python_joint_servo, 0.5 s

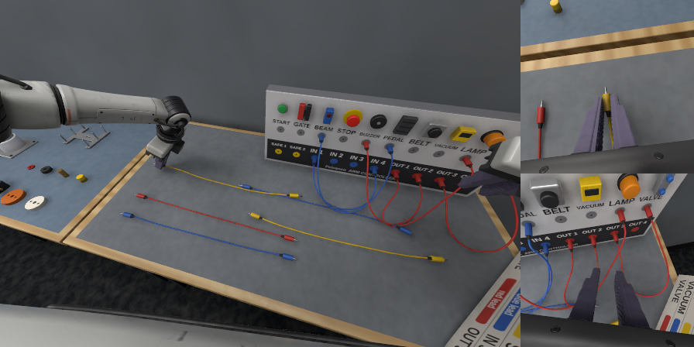R joints 116 89 -107 133 -115 87 -107, 425 -423 195, 48 -27 -84, -49 -87 0, 24. L joints 97 35 -125 77 -104 81 -53, 558 399 38, 7 54 -84, 99 -14 -1, 12. Torso joints 383. Base. Head 6 50. Camera 147 8 508, 65 7 -76, 10 -99 0
right.servo_j([2.028, 1.546, -1.859, 2.325, -2.004, 1.517, -1.864])
right.gripper.move(0.024)
left.servo_j([1.700, 0.609, -2.173, 1.339, -1.819, 1.413, -0.918])
left.gripper.move(0.012)
torso.move(0.383)
base.move(0.000, 0.000, 0.000)
head.move(0.101, 0.864)

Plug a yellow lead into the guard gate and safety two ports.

right.servo_j([1.969, 1.010, -1.926, 2.277, -1.950, 1.657, -1.162])
right.gripper.move(0.027)
left.servo_j([1.702, 0.610, -2.173, 1.339, -1.819, 1.414, -0.919])
left.gripper.move(0.000)
